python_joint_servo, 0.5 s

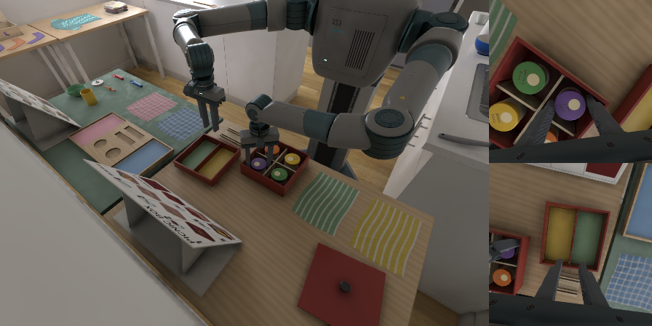R joints 83 53 -82 112 -94 94 -126, 561 -297 160, 0 0 -100, 8 -100 0, 35. L joints 79 4 -97 92 -101 83 -46, 529 -99 40, 0 0 -100, 70 -71 0, 67. Torso joints 676. Base. Camera 1027 232 722, -52 -42 -75, -60 80 -3
right.servo_j([1.447, 0.928, -1.431, 1.951, -1.632, 1.637, -2.204])
right.gripper.move(0.035)
left.servo_j([1.383, 0.067, -1.687, 1.610, -1.767, 1.452, -0.797])
left.gripper.move(0.067)
torso.move(0.676)
base.move(0.000, 0.000, 0.000)

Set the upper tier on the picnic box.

left.servo_j([1.407, 0.068, -1.670, 1.624, -1.744, 1.472, -0.791])
